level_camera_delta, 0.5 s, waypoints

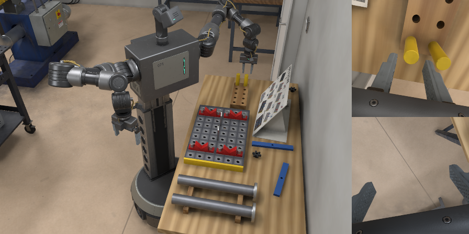R -254 1066 1150, 0 100 0, 85 0 -53, 110. L 428 1243 1948, 0 100 -1, -97 0 24, 39. Base. Camera 2238, -2 64 77, 100 3 0

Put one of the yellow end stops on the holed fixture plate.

R500500499 L498553499500500500500 B500500500
